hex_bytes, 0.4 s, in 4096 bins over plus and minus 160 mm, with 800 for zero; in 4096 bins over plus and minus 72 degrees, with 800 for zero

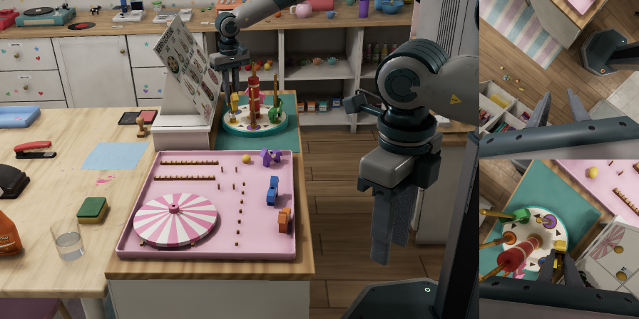R -61 689 1608, 0 100 0, -90 0 -43, 20. L 192 475 551, 0 100 0, 71 0 71, 42. Base. Camera 1570, -3 50 86, 100 5 0

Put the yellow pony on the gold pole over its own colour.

80680694D800800800FFF800800800800800800ACC800800800
